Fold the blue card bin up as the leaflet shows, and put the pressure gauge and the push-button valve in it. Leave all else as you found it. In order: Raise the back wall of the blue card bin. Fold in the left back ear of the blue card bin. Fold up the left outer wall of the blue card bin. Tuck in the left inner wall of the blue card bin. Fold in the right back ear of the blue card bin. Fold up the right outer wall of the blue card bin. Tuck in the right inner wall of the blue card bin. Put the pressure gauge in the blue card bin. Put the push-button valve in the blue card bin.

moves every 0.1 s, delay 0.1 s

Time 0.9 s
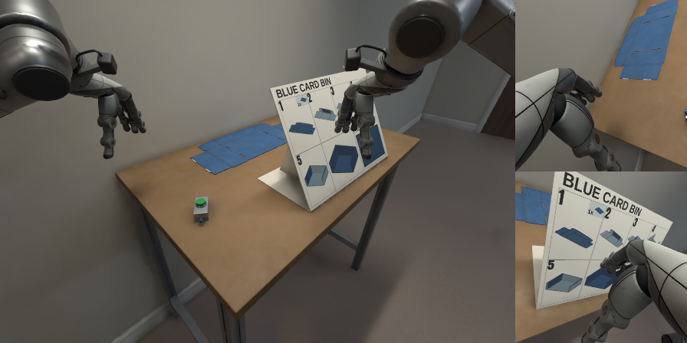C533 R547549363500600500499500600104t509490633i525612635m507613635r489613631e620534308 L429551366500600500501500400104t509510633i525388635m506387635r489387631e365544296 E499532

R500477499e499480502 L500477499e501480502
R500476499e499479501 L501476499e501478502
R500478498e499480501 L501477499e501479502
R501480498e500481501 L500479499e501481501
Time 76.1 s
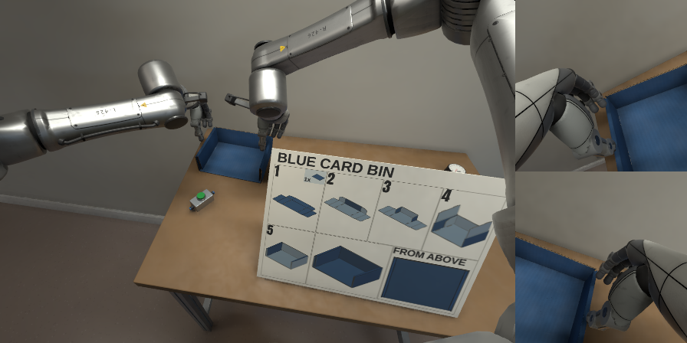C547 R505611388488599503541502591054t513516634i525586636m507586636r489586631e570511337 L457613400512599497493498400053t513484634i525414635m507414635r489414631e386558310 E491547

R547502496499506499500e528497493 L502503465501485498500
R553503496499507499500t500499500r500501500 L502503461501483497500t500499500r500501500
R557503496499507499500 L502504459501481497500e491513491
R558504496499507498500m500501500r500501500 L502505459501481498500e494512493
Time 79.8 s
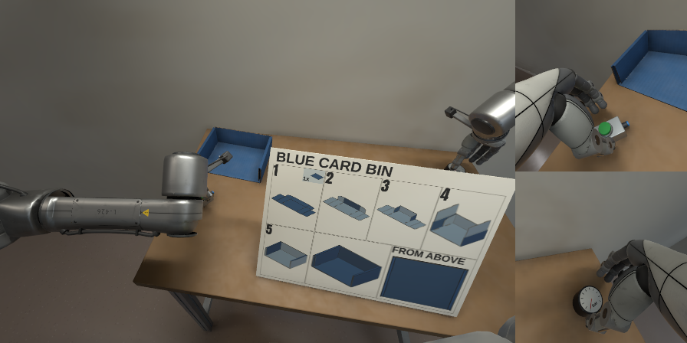C547 R654626380500600500589500545063t512511634i525591636m507590635r489591631e635524296 L459626352517597517570500429048t513481634i525417635m507417635r489416631e383583301 E491547

hold
R500507498500501500500 L500507498500498500500e503502501
R500515498500502500500 L501515498500497500500e505507500
R500519499 L501519499e504510498
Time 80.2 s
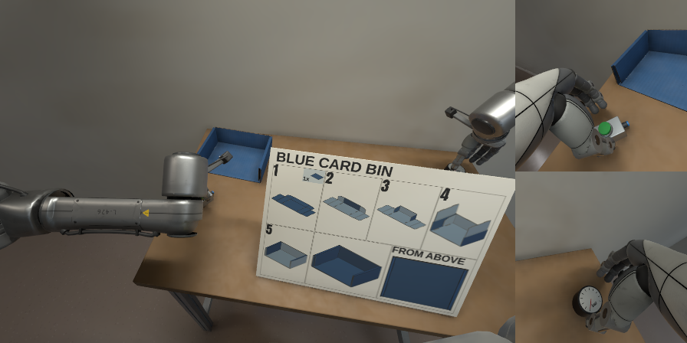C547 R654628379500600500590500544063t512511634i525591636m507590635r489591631e634525298 L459628352517597517571500430048t513481634i525417635m507417635r489416631e384584302 E491547

R500516499t500502500i500499500m500498500r500498500 L500518499t500499500i500501500m500502500r500502500e502510497
R499511499t500503500m500499500 L499512499t500497500m500501500r500503500e501506498
R499506498t501512499i499494499m500497499r500494500 L499507498t501487498i499507499m500503499r500505500
R499502498t500502500i500498500m500497500r500498500 L499503498t500498500i500502500m500503500r500502500
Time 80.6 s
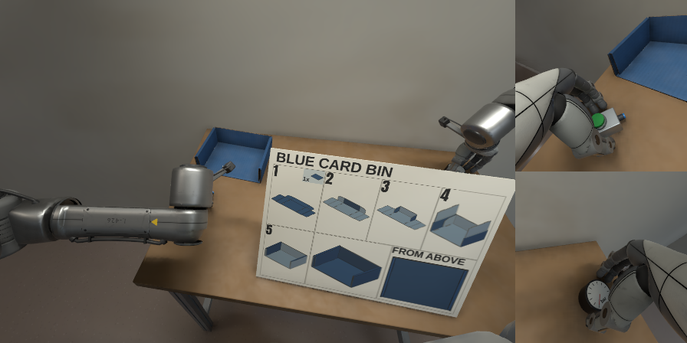C547 R654634379500600500590500543060t512513634i525590636m507589635r489589631e633528301 L459634352516597517572500430045t514479634i525418635m507418635r489419631e385587300 E491547

R499501499t500502500i500496500m500494500r500496500 L499502499t500498500i500504500m500506500r500504500
Rt500498500i500494500m500492500r500494500 Lt500498501i500505501m500508501r500507500
R499499499t500499500i500491500m500490500r500490500 Lt501493500i500509500m500510500r500510500
Ri500495500m500495500r500495500 Lt501490501i500511500m500505500r500505500
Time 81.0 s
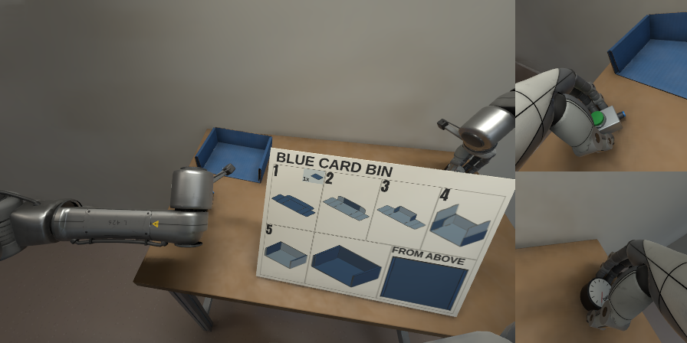C547 R654635379500600500590500543048t513517634i525581635m507580635r489581631e633528301 L459635352516597517572500430030t515473634i525426635m507427636r489427632e385587300 E491547

Ri500495500m500495500r500495500 Lt500490498i499505499m500503499
Rt501509499i500496499m500498499r500495500 Lt502474491i498511496m500506497r500504499
Rt502526495i499487497m500494498 Lt505460482i498520492m499511495r500507498
R499498499t504541488i498480494m499490496 L500498499t504461482i498522492m499512495
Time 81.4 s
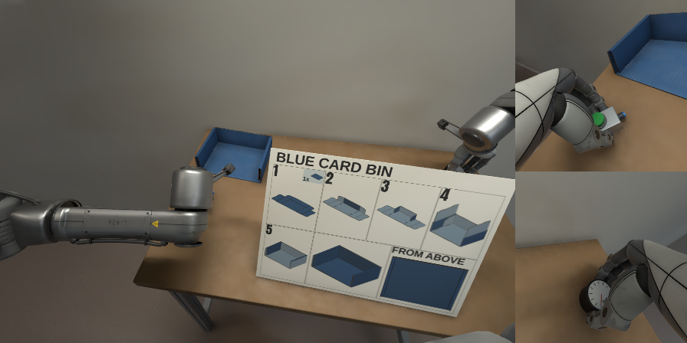C547 R654635379500600500590500543044t513517634i525578635m507578635r489575631e633528301 L459635352516597517572500430026t515470634i524427635m507427635r489428632e385587300 E491547

R499495499t504543486i498477493m499487496 L501491501500502499500t505460482i498525491m499515495r500508498
R498491499t504543485i498474492m499485495 L502484505500505499500t504460482
R492484499500499500500t504542486r500498500 L504483511501510500500t504460482
R483479499500497500500t503539488i497476493m500485496 L507488517501515500500t505459481
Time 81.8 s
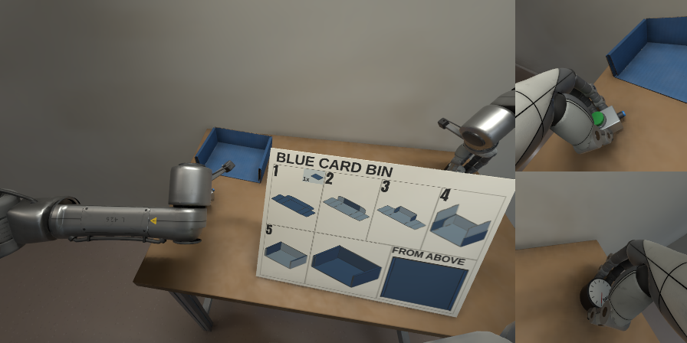C547 R654634379500600500590500544041t514520634i526578635m506578635r489573631e633527300 L460632353518597516568500427025t515470634i525428635m506428635r489429632e384584301 E491547

R468479500500494499500t502531492i497480495m500488497 L509493522500518500500t505459481e496482505
R454482502500491500500t502530492i497481495 L510496524500520500500t505459481e496482505
R445486504500490500500t502531492 L510497525500520500500t504459481e497486504
R443488503500489500500t502530492 L509498525500520499500t504459481e498486504
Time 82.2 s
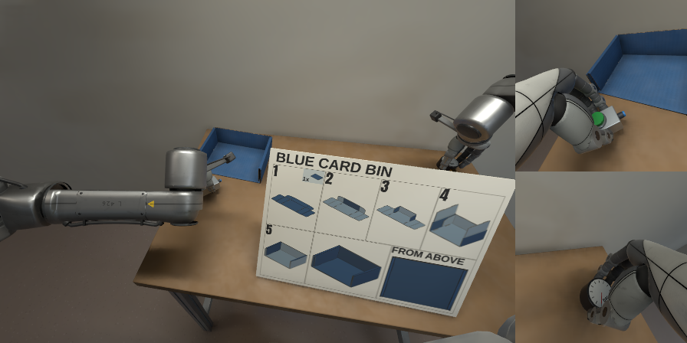C547 R640626380500600500585500552042t514520634i526578635m506578636r489572631e632522299 L465630363521597511547500412025t515470634i525428635m506428636r489429632e382577303 E491547

R442488503500489500500t502528493i497482495 L509497525501520499500t504459481
R442489502500489500500t502527494i497483496m500489497 L508497524501521499500t504459481
R442490502500489501500t502527494 L506497525501521499500t504459481
R442491502499489501500t502529493i498482496e482492520 L503497526501520499500t504459481
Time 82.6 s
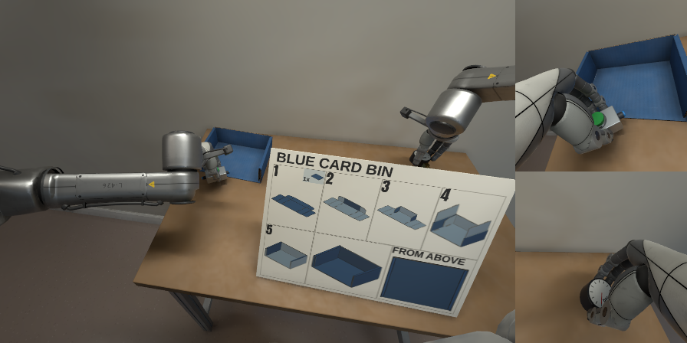C547 R616622382501600501576499565042t513519634i525578635m506577636r489572631e629519303 L469629373523597504520500402025t515470634i525428635m506428636r489429632e382572305 E491547

R443492501499490500500t502529493e480493522 L502498527501520499500t504459481
R443493500500490500500t502530492i498482495e480495522 L501498527500520499500t504459481
R443493500500490500500t502530492e479497522 L500498527500520499500t504459481
R443493500500489500500t502530492e477498523 L501498527501520500500t504459481
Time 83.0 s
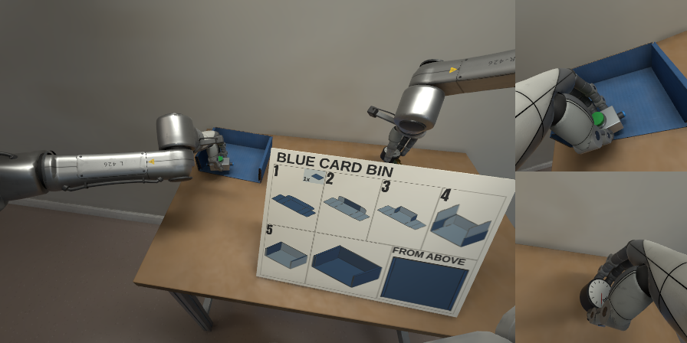C547 R593620382500600501566499575042t513519634i525577636m506577636r489572631e621517311 L470629384524597497492499400025t515470634i525428635m506428636r489429632e384565308 E491547

R441493500500489500500t502531492i498481495m500489496e474497524 L501501526501519500500t504459481
R441493500499489501500t502531492e472496524 L500503523501517499500t504459481
R441493501499489501500t502531492e470497524 L499508517501512499500t504459481
R442493500500489500500t501531492e469498523 L499511509501507500500t504459481
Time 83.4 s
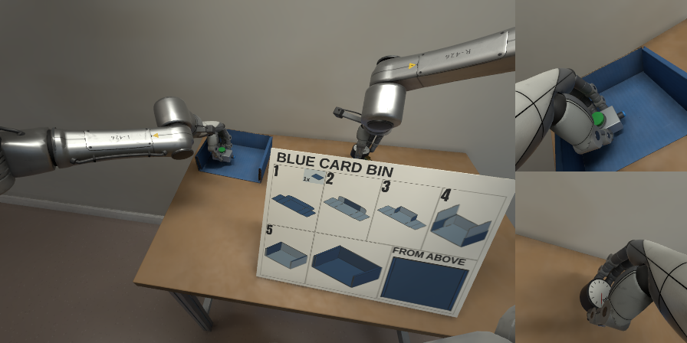C547 R566617383500600500552500586042t513519634i525577636m506577635r489572631e610515320 L471631395523597491465499406025t515470634i525428635m506428636r489429632e390560312 E491547

R442493500500489500500t501531492e467499523 L499510503t504459481
R441492500500489500500t501531492e465499522 L499506499t504459481r500508497
R442493500500489501500t501531492e463500521 Lt504459481
R444494500500489501500t501531492 L500500498t502468488i497518494m500511496r500506498
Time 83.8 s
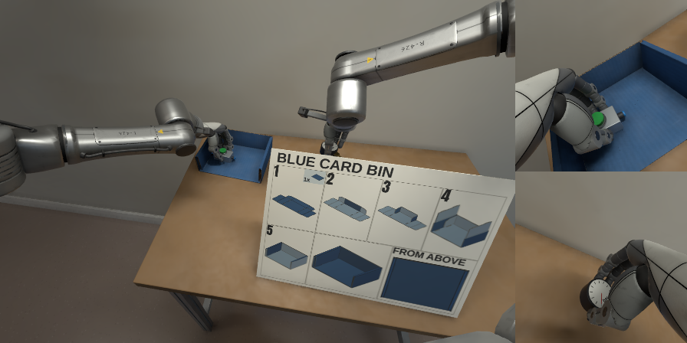C547 R545615384501600500540500592042t513519634i525577636m506577635r489572631e597513328 L471635396522597491462500407025t515470634i525428635m506428636r489429632e392561313 E491547

R452494500500491501500t501531492 L500499499t500489497i499506498m500504499r500502500
R463495500501493500500t501531492 Lt500501500i501500500m500499500r500499500
R479496499t501531492 Li501499500
Rt501531492 Lm500499500r500499500
